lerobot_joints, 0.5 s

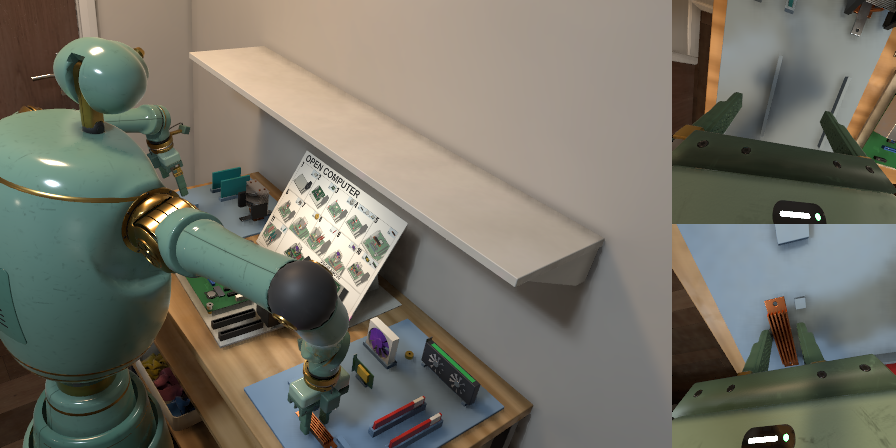R joints 26 108 -73 126 80 -43 -35, 216 -482 22, 0 0 -100, 98 -19 0, 36. L joints 50 64 -45 118 96 -104 67, 468 319 123, 25 -4 -97, -17 -98 0, 110. Torso joints 300. Base. Camera -404 -942 964, 68 51 -53, 66 -75 11
{"right_j1.pos": 26.4, "right_j2.pos": 107.7, "right_j3.pos": -72.6, "right_j4.pos": 126.0, "right_j5.pos": 79.7, "right_j6.pos": -43.2, "right_j7.pos": -35.2, "right_grip.pos": 33, "left_j1.pos": 49.6, "left_j2.pos": 63.6, "left_j3.pos": -45.2, "left_j4.pos": 118.1, "left_j5.pos": 96.2, "left_j6.pos": -104.0, "left_j7.pos": 67.3, "left_grip.pos": 100, "t1.pos": 299.7, "forward.pos": 0.0, "left.pos": 0.0, "turn_left.pos": 0.0}

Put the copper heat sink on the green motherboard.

{"right_j1.pos": 26.4, "right_j2.pos": 107.7, "right_j3.pos": -72.5, "right_j4.pos": 125.9, "right_j5.pos": 79.7, "right_j6.pos": -43.2, "right_j7.pos": -35.2, "right_grip.pos": 0, "left_j1.pos": 49.6, "left_j2.pos": 63.6, "left_j3.pos": -45.2, "left_j4.pos": 118.1, "left_j5.pos": 96.2, "left_j6.pos": -103.9, "left_j7.pos": 67.3, "left_grip.pos": 100, "t1.pos": 299.7, "forward.pos": 0.0, "left.pos": 0.0, "turn_left.pos": 0.0}
